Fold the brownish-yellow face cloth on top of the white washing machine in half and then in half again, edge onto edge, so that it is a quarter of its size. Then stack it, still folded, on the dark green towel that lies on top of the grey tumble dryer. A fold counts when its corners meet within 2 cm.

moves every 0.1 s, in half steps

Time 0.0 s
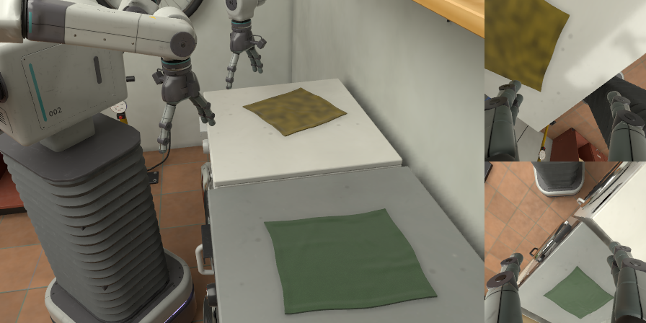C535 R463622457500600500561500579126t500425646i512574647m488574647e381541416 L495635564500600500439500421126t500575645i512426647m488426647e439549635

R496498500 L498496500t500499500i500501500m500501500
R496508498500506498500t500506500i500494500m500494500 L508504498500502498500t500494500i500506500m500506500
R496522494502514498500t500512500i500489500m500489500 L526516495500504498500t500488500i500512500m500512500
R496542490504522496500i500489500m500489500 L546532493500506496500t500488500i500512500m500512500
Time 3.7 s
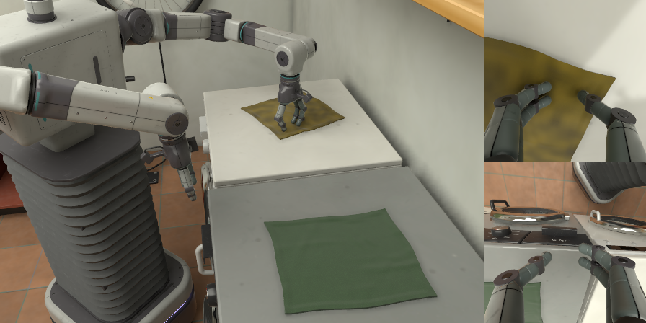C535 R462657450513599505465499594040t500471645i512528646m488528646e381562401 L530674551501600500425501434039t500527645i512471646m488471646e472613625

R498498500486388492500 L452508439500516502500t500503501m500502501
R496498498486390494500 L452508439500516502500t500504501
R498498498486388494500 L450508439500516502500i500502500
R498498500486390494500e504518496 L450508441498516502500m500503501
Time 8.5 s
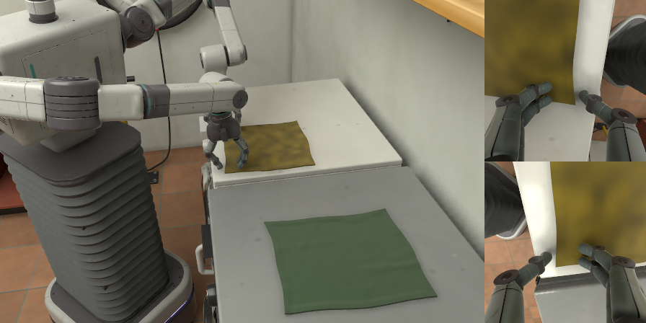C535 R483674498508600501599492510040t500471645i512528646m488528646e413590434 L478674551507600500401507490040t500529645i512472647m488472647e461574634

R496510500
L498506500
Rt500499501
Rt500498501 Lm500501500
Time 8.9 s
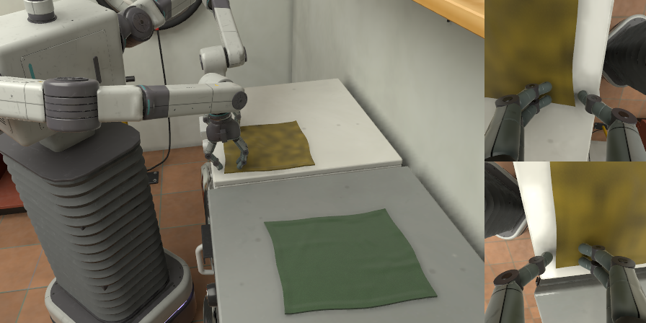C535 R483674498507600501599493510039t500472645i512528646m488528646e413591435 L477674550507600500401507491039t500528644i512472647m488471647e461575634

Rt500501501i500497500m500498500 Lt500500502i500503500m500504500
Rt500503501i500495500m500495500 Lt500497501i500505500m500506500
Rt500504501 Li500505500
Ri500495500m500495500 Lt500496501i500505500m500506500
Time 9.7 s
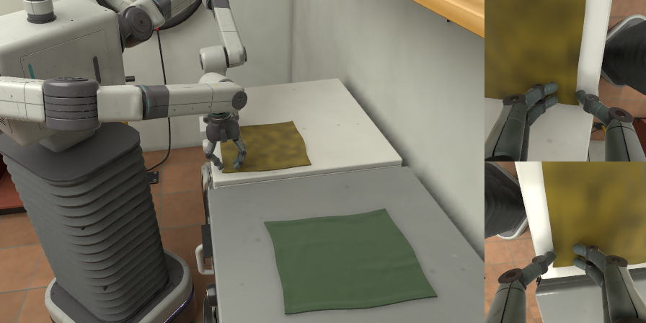C535 R482674498507600501599493510026t500476646i512519647m488519646e413591435 L477674550506600500401506491026t500525646i512481647m488482647e461575634

Rt500505500i500495500m500495500 L502506502i500505500m500506500
Rt500506500i500495500m500495500 Lt500495500i500505500m500506500
Ri500495500m500495500 L502506502t500495500i500505500m500506500
Rt500506500i500495500m500495500 Lt500495500i500505500m500506500
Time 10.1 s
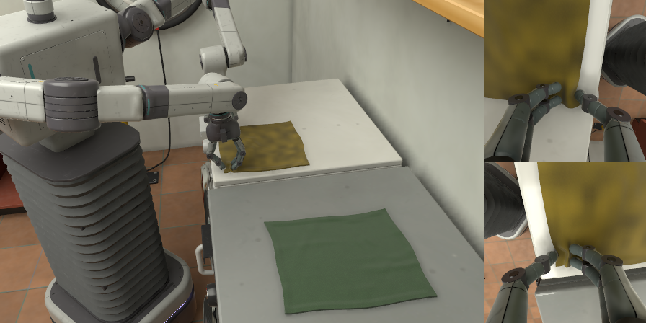C535 R483674498507600501599493510017t500480646i512514647m488514646e413591435 L477674550506600500401506490018t500522646i512487647m488488647e461575634

Rt500506500i500495500m500495500 Lt500495500i500505500m500506500
Rt500506500i500495500m500495500 Lt500495500i500505500m500506500
Rt500506500i500495500m500495500 Lt500494500i500505500m500506500
Rt500506500i500495500m500495500 Lt500494500i500505500m500506500
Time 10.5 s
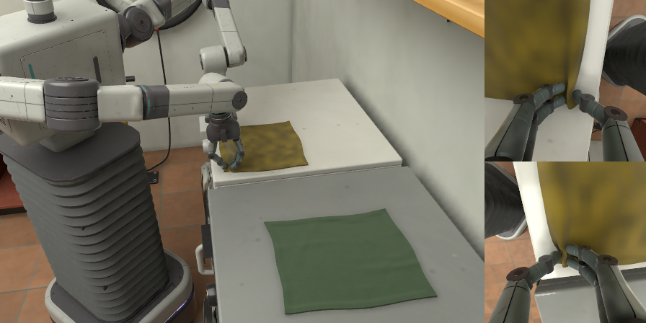C535 R483674498507600501599492510008t500485646i512509647m488510647e413591435 L477674550507600500401507490009t500519646i512491647m488493647e461575634

Rt500506500i500494500m500495500 Lt500494500i500505500m500506500
Rt500506500i500494500m500495500 Lt500494500i500505500m500505500
Rt500507499i500494499m500494499 Lt500494500i500505500m500501500
Rt500507499i500496499m500494500 Lt500493499i500505499
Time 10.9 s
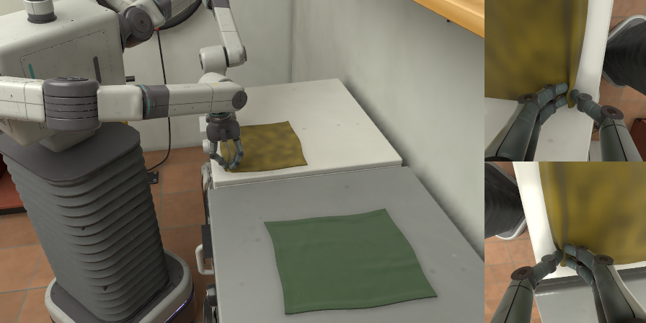C535 R483674498508600501599492510001t500489647i512507648m488506647e413591435 L477674550507600500401507490003t500516647i512496647m488496647e461575634

Rt500504498m500496499 Lt500497499i500502499m500502499
Rt500515493i500487494m500489495 Lt500485494i500510495m500512495
Rt500527485i500478489m500480489 Lt500474486i500519489m500521489
Rt500534478i500472484m500474485 Lt500466480i500525485m500526485
Lm500525485
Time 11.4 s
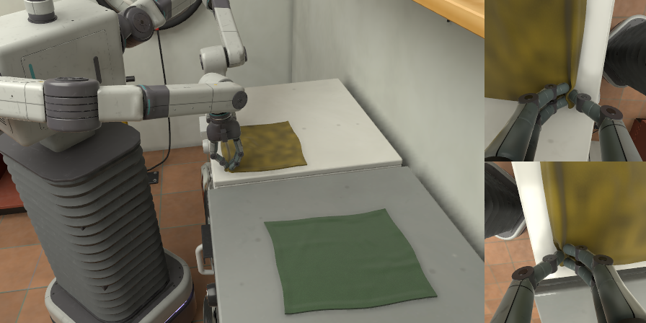C535 R483674498508600501599492510000t500491646i512505647m488504646e413591435 L477674550507600500401507490000t500513646i512498646m488498646e461575634

hold
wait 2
R496498498 L498498502
R496492498 L496490502
R490482496 L492480500500500502500
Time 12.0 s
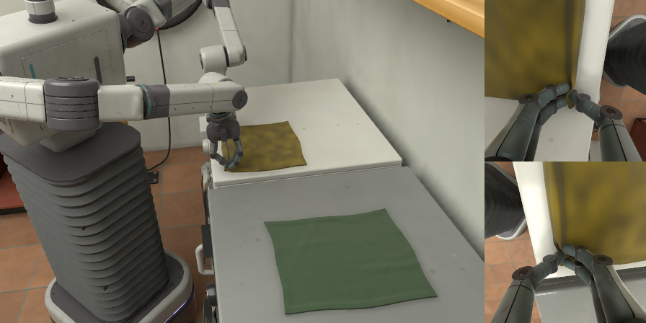C535 R483673498508600501599492510000t500491646i512504647m488503646e413590434 L477673551507600500401507490000t500513645i512498646m488498646e461574634

R482472497 L484472498500500506500
R472464495 L472466497500500510500
R462466495 L462466497498500514500
R458474493 L460474495498500516500
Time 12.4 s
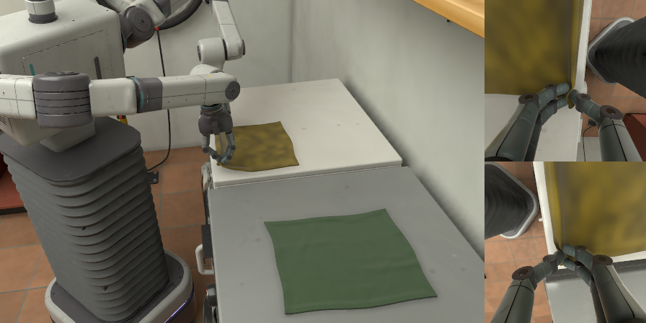C535 R477667498508600501599492510000t500491646i512504647m488503646e411586430 L472667550499600500400499490000t500513646i512498646m488499646e459571635

R460486495 L464486495498500514500
R476494497 L478494497498500510500
L490498500500500504500
hold
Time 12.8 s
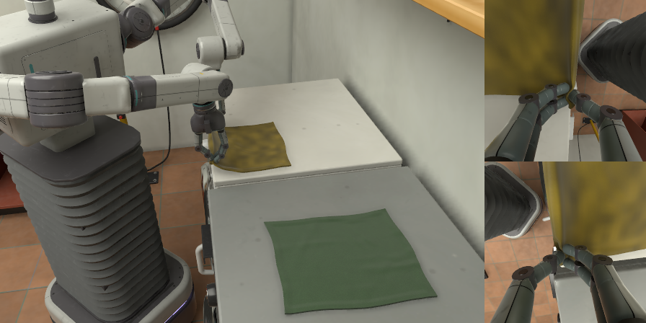C535 R473666497508600501599492510000t500491646i512504647m488503646e410584427 L468666550494600499401494490000t500513646i512498646m488499646e458570635

hold
L498496500
R498494498 L500494500
R510482500502500496500 L512482502
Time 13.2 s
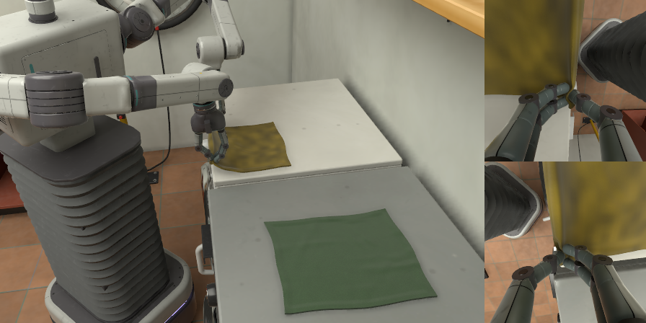C535 R473666497508600501599492510000t500491646i512504647m488503646e410584427 L468666550494600499401494490000t500513646i512498646m488499646e458570635

R528466501504500492500 L526468505500500498500
R550454503508498488500 L548456507500498496500
R566452504510496484500 L564454508500498496500e492502506
R582460506511496480500 L578462510502496496500
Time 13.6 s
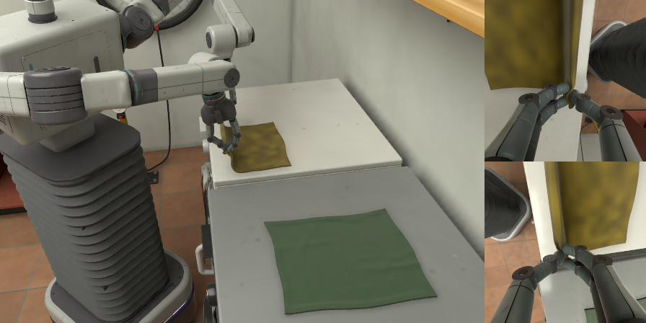C535 R485657498517598507598482511000t500491646i512504647m488503646e410583428 L479657551496600499401496489000t500513646i512498646m488499646e455568636

R588476505511496480500 L584476512502496494500
R586502505511496482500 L580502512
R580522504510498484500 L574524510500498496500
R570536504508498486500 L564538508500498496500
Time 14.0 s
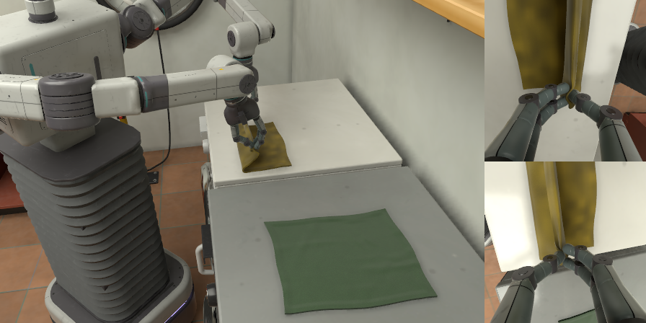C535 R503659499528595514595470511000t500491646i512504647m488503646e413588433 L496659553498600499401498487000t500513646i512498646m488499646e459573635

R558540502506498488500 L554542508
R546544503 L542544507
R534542501 L532542505502500498500
R522534499 L520534503
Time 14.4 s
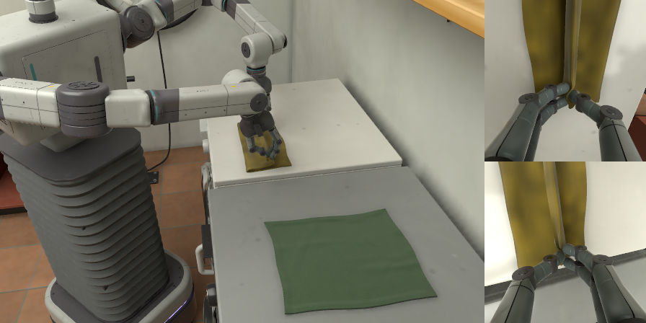C535 R513668500531594516594467511000t500491646i512505647m488503646e415596441 L506668554499600500401499486000t500513646i512498646m488499646e464581633

R514522498 L512524504
R504510498 L502510502
hold
L496500502
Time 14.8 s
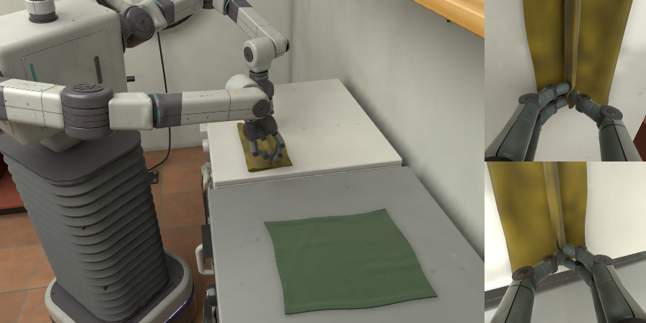C535 R514670500532593516594466511000t500491646i512505647m488503646e416599443 L507671554500600500401500486000t500513646i512498646m488499646e465583633

L496500502
Rt500531480i500474485m500477486 Lt500469481i500523487
R498496496t500520487i500486491m500488492 L496496500t500478488i500512492m500513492
R500494498t500496497i500508498m500510499 L496494502t500498497i500492499m500492499
R500490498t500479500i500522500m500523501 L498490502t500512500i500478501m500478501
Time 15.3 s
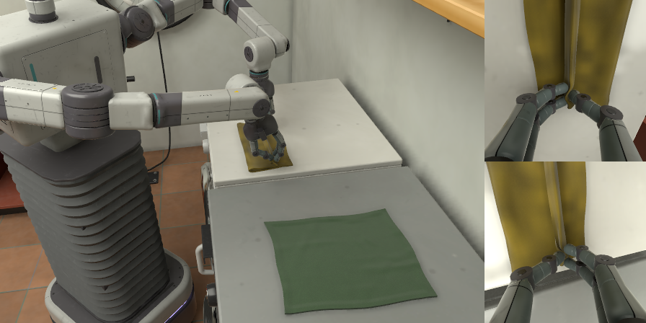C535 R515670500532593516593466511000t500490644i512508646m488507645e416599443 L507670554500600500401500486001t500513644i512494645m488495645e465583633

R498486498500500498500t500476501i500526500m500527501 L498488502t500516500i500476501m500475500
R496480500502500496500t500479502i500522501m500522501 L500482500t500516501i500478501m500477500
R496476500504500494500t500491500i500511500m500511500 L500476498t500507500i500491500m500490500
R496468498506500490500t500498500i500503500m500503500 L502466500t500501500i500498500m500498500
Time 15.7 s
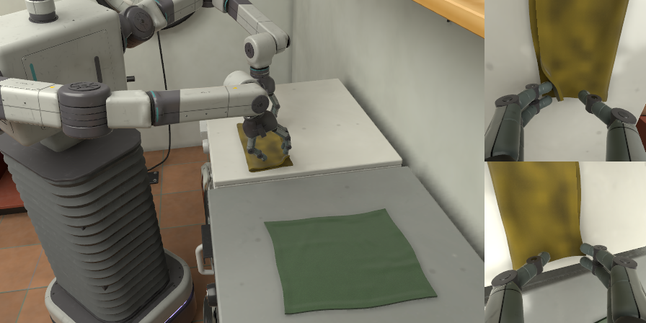C535 R515666500535592517592463510046t500468645i512531647m488531647e415597441 L508667554500600500401500486039t500528645i512472646m488472646e465582633

R492460494506500488500 L504460500
R475460479506500488500 L502462502
R461468463504500492500e474472433 L498474502500498500500
R457474455502502496500e474472439 L496484502498488500500
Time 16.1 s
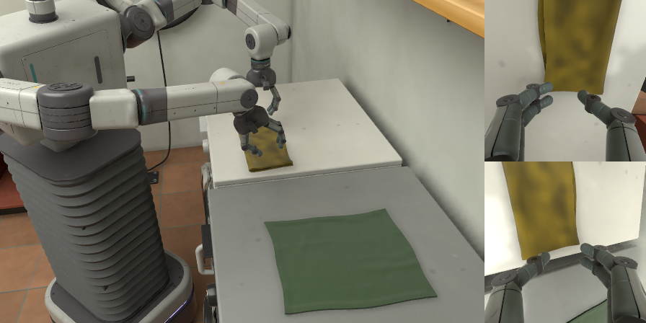C535 R510659495542589520589456509045t500468645i512531647m488530647e411592430 L509661554500600500401500485037t500527645i512473646m488474646e463580634

R457482459500502502500 L496490500498476500500
R459486461498502504500 L496494502498466502500
R459486459496504506500 L496494502498462502500
R457486455496504506500 L496494502498462502500
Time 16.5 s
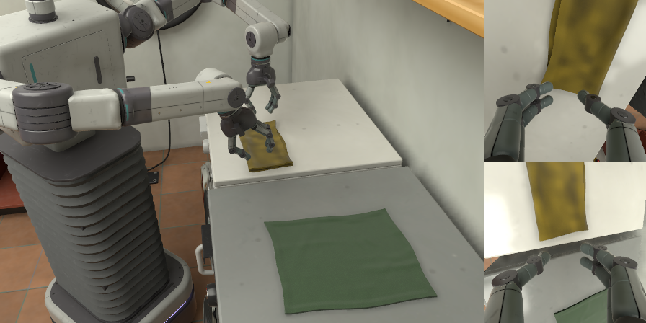C535 R502656487540590518591458507045t500468645i512531647m488530647e406587420 L508660555499600498408498462037t500527645i512473646m488474646e462578634

R451486451496504506500 L494496502498462500500
R446486448496504504500 L494496502498462500500
R444484444496504506500 L492496502496462502500
R440486440496504506500 L492496502496462502500
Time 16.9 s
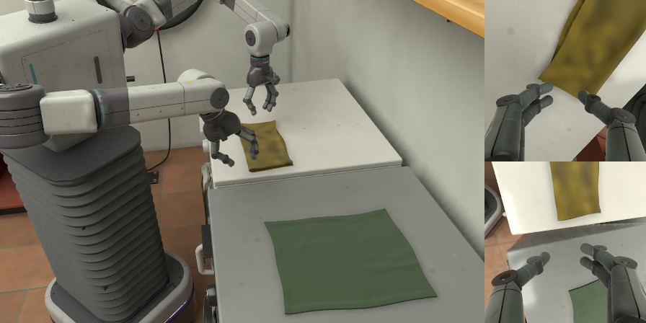C535 R491654476537592514592462506045t500468645i512531647m488530647e398583410 L508660555498600496421496438037t500527645i512473646m488474646e461575634

R440486442496504506500 L492498502498462502500
R438486440496504506500e455478457 L494498502498462502500
R440484438494502506500 L494498502498462502500
R438484436496504506500 L492498504498460500500
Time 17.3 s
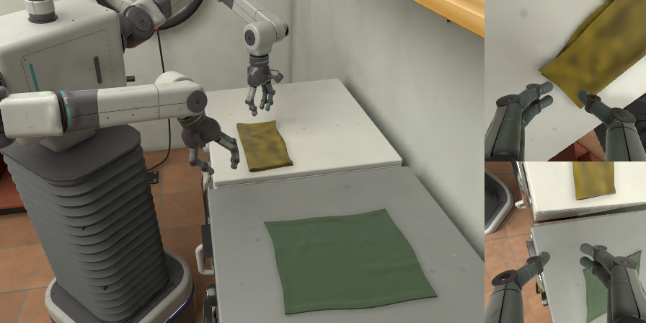C535 R479651463534593510594465505045t500468645i512531647m488530647e388578401 L507660555498600494441494419037t500527645i512473646m488474646e460573635

R438486440496504506500 L492498502496462500500
R438486438496504506500 L492496502496462502500
R438486438496504506500 L494496502496462502500
R440486438496504506500 L492498504498462502500
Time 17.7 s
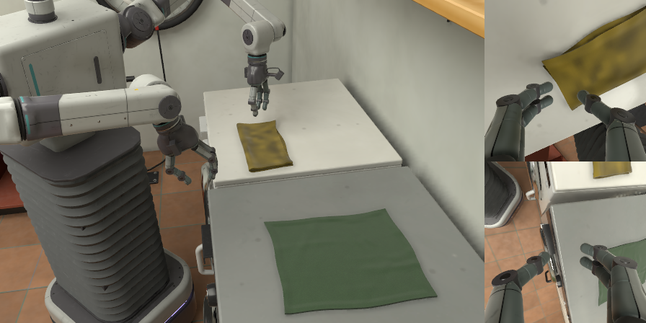C535 R466649451531595507595469502045t500468645i512531647m488530647e375576392 L506660556499600491466491407037t500527645i512473646m488474646e458570635

R440486438496504506500e441488472 L492498502498462502500
R438486436494504506500 L492498502498460502500
R438484438494504506500 L494496502498462502500
R438486438496504506500 L492498504498462502500
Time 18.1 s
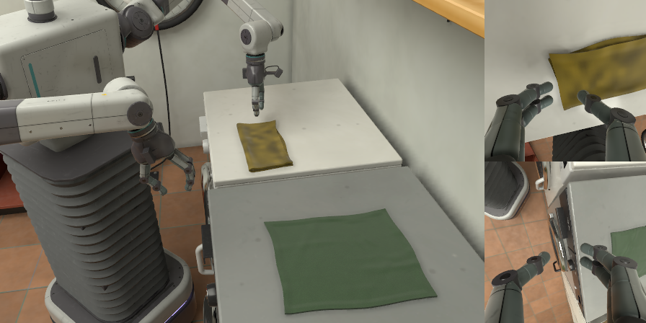C535 R454647438527596503596473501045t500468645i512531647m488530647e362574386 L505660556500599490493490401037t500527645i512473646m488474646e456567635

R442486440496504506500 L492498502498462500500
R451490451 L494498500498470500500e496500502
R463492463498502504500 L496496500498478500500
R479494481 L498496502498488500500
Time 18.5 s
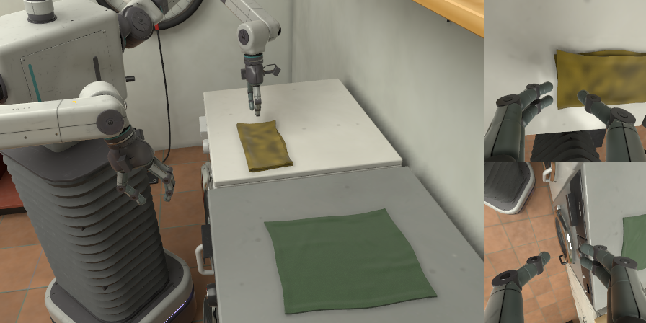C535 R445645429525597501597475499045t500468645i512531647m488530647e349575383 L504660557502599488513488402037t500527645i512473646m488474646e455566636

Re500494502 L498496502
hold
L496498500
hold
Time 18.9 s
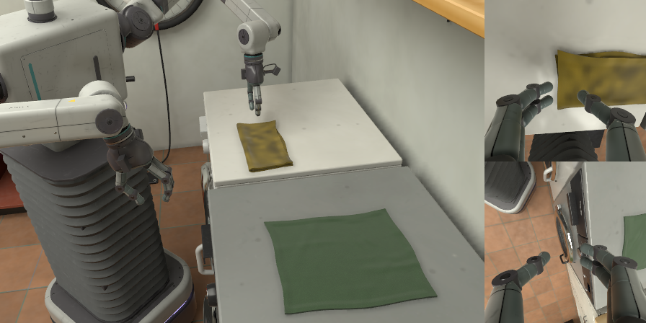C535 R445645429524597501597476499045t500468645i512531647m488530647e349574383 L504661557502599488514488402037t500527645i512473646m488474646e454566636

hold
R496498498
L496496498
hold
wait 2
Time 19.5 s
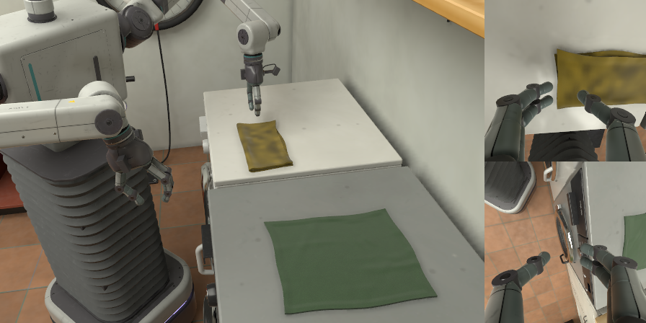C535 R444645428524597501597476499045t500468645i512531647m488530647e349574383 L504661557502599488513488402037t500527645i512473646m488474646e454566636

L496512498500498500500
L494528496500496500500
L494538494500494500500
L494540494
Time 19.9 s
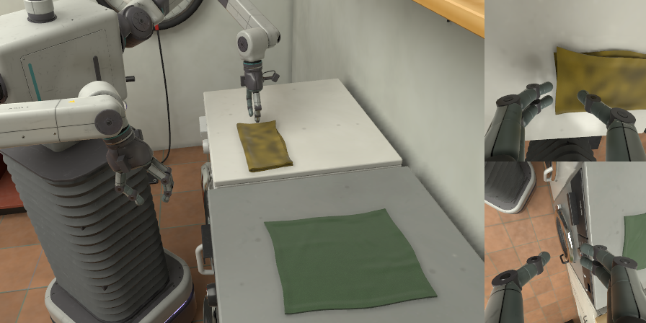C535 R444645428524597501597476499045t500468645i512531647m488530647e349574383 L504666556502599488516488402037t500527645i512473646m488474646e457568635

L494536496500498500500
L494528498
L496522500
L498516500
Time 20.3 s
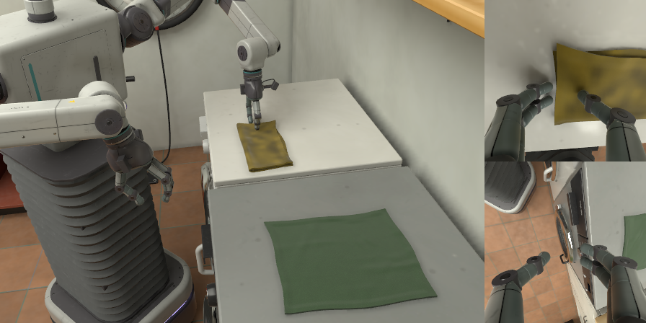C535 R444645428524597501597476499045t500468645i512531647m488530647e349574383 L503673556502599488517488402037t500527645i512473646m488474646e459571635

L498508500
hold
Li500500501m500500501
hold
Lt500498501i500502501m500501501
R498498500 Lt500496500i500504500m500504500
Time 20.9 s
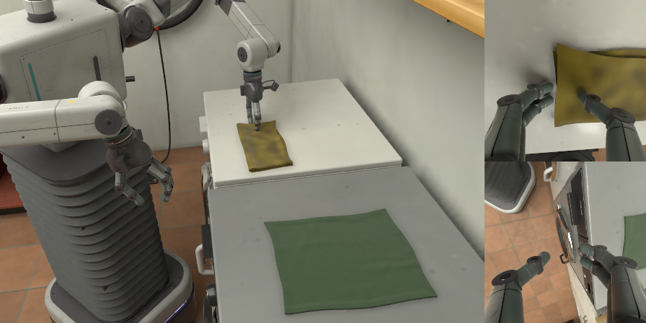C535 R444645428524597501597476499045t500468645i512531647m488530647e349574383 L503674556502599488517488402035t500527646i512474647m488474647e460572634

Lt500495500i500505500m500505500
Lt500494500i500505500m500505500
Lt500495500i500505500m500505500
Lt500495500i500504500m500505500
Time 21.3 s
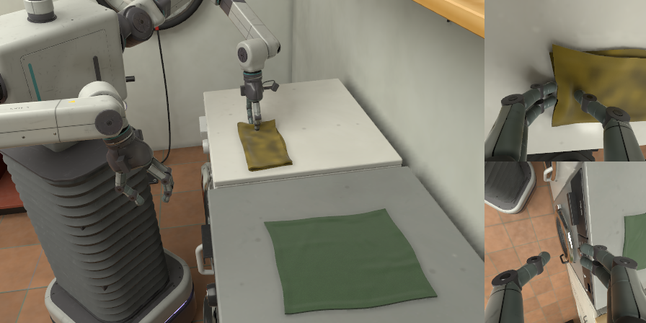C535 R445645428524597501597476499045t500468645i512531647m488530647e349574383 L503674555502599488517488402025t500522646i512480646m488480646e460572634

Lt500494500i500505500
Li500505500m500505500
Lt500494500m500505500
Lt500494499i500505500
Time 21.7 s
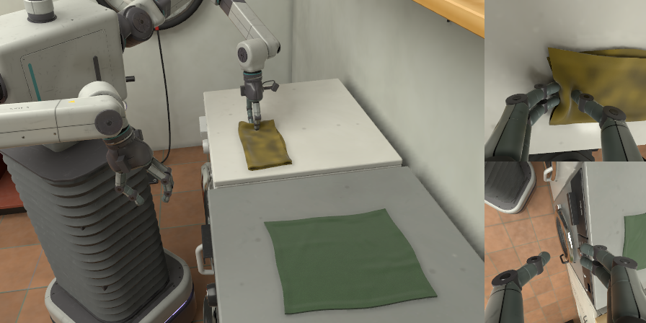C535 R444645428524597501597476499045t500468645i512531647m488530647e349574383 L503674555502599488517488402015t500517646i512484647m488485647e460572634

Lt500494499i500505500m500505500
Lt500494500i500505500m500505500
Lt500495500i500505500m500505500
Lt500499500i500506500m500505500
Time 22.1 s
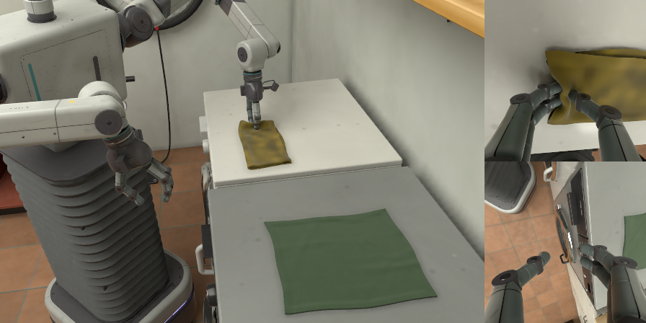C535 R444645428524597501597476499045t500468645i512531647m488530647e349574383 L503674555502599488517488402008t500513646i512488647m488489647e460572634

Li500506500m500506500
Lt500500499i500506499m500506499
Li500507499m500507499
Li500507499m500507499
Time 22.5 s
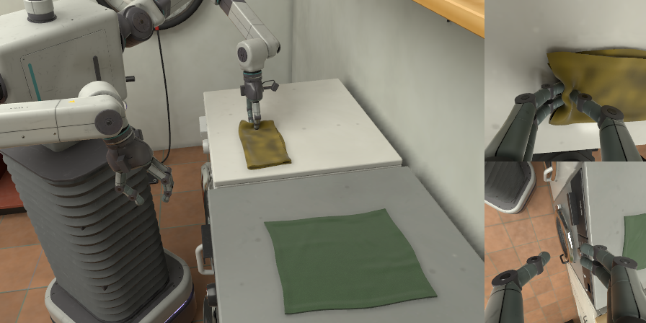C535 R444645428524597501597476499045t500468645i512531647m488530647e349574383 L503674555502599488517488402005t500515646i512493647m488493647e460572635

Lm500507499
Li500504499m500505499
Lt500486495i500510495m500511495
Lt500474487i500519489m500519489
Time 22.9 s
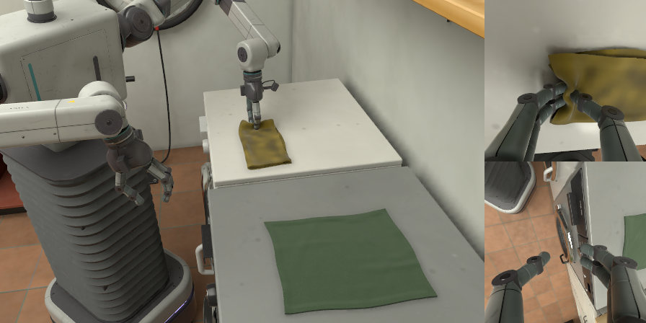C535 R444645428524597501597476499045t500468645i512531647m488530647e349574383 L503674555502599488517488402002t500515646i512496647m488496647e460572635

Lt500467480i500525485m500525484
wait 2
Lt500470482
hold
L496492500
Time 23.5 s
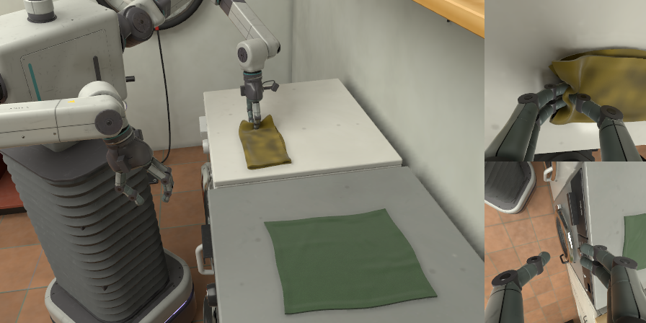C535 R444645428524597501597476499045t500468645i512531647m488530647e349574383 L503674555502599488517488402000t500513645i512497646m488497646e460572634

L498486498
L498476496
L498468494
L498462492
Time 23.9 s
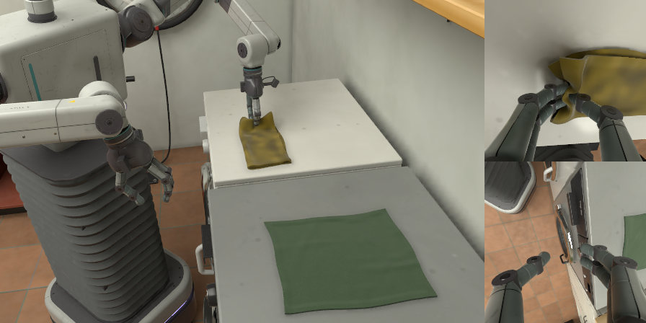C535 R445645428524597501597476499045t500468645i512531647m488530647e349574383 L503669555502599488517488402000t500512645i512497646m488497646e459571635

L500462490
L498474494
hold
hold
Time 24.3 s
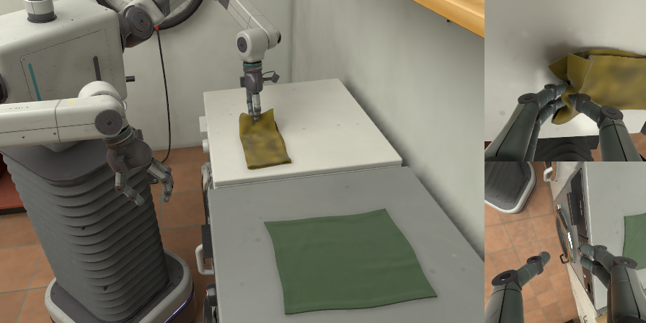C535 R445645428524597501597476499045t500468645i512531647m488530647e349574383 L503665553502599488517488402000t500512645i512497646m488497646e458570635

hold
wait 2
L500496500
hold
L498498500
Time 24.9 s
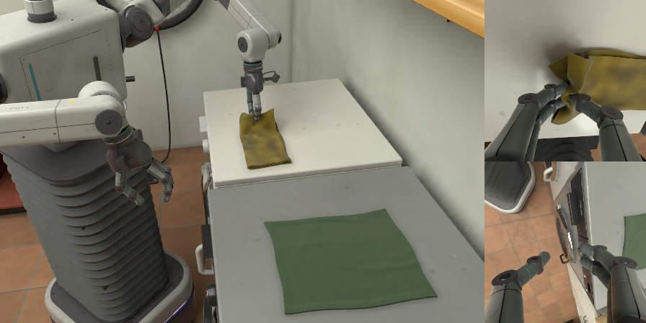C535 R445645428524597501597476499045t500468645i512531647m488530647e349574383 L504665553502599488517488402000t500512645i512497646m488497646e458570635

hold
hold
hold
L500482488502498500500
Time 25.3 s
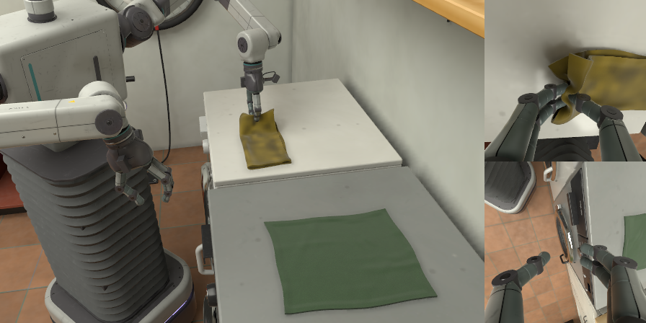C535 R445645428524597501597476499045t500468645i512531647m488530647e349574383 L504665553502599488517488402000t500512645i512497646m488497646e458570635

L501468472504498500500
L505458452506500500500
L506456438506500502500
L508458430506500502500
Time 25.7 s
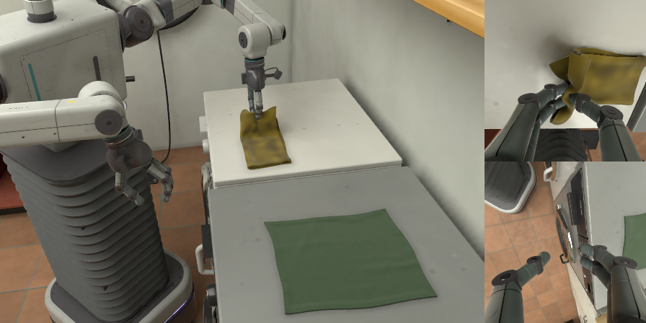C535 R444645428524597501597476499045t500468645i512531647m488530647e349574383 L505657543501600492517492402000t500512645i512497646m488497646e465580633

L510466426508500500500
L510484422508500500500e566676422
L510500418508498500500
L508516420508500500500
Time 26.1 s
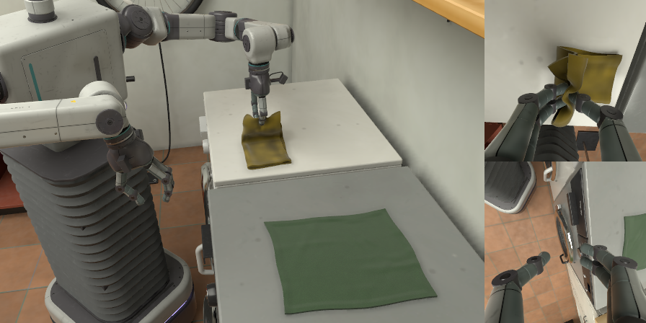C535 R445645429524597501597476499045t500468645i512531647m488530647e349574383 L507656527500600497518497402000t500512645i512497646m488497646e477611619

L504526428506500500500
L504534440504500500500
L505536452
L503536462502500500500
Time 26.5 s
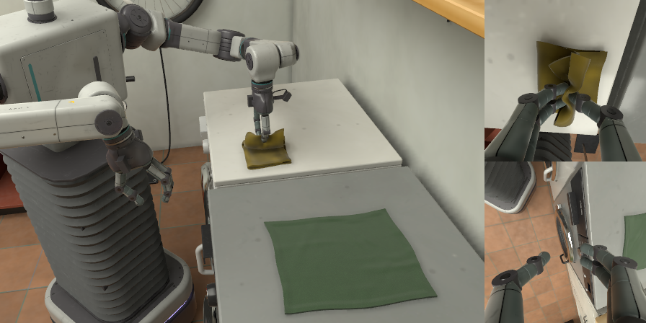C535 R444645428524597501597476499045t500468645i512531647m488530647e349574383 L508663515500600500518500402000t500512645i512497646m488497646e482623605

L501534470
L501528478
L500520486
L500510492
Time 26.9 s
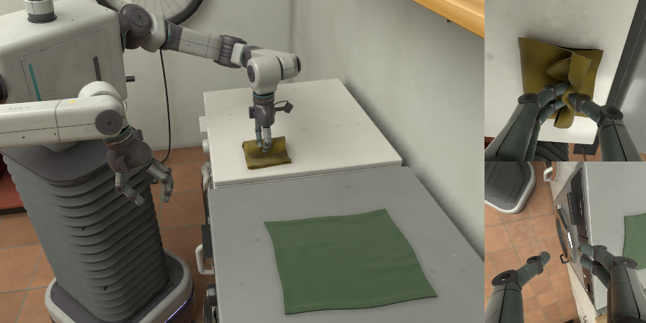C535 R445645428524597501597476499045t500468645i512531647m488530647e349574383 L509669511500600500518500402000t500512645i512497646m488497646e483627600

hold
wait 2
L496496500t500473485i500519489m500520488
L498494500t500490494i500502497m500503496
L498490498t500512500i500479501m500480500
